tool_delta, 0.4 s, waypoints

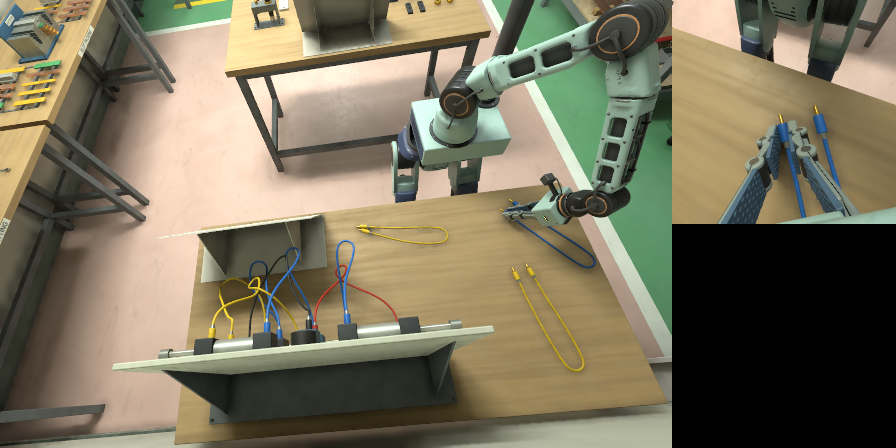R 458 943 486, -34 86 37, 73 0 68, 13. Base. Camera 967, -10 89 45, 99 11 0

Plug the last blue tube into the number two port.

R559496370507500486487 B500500500
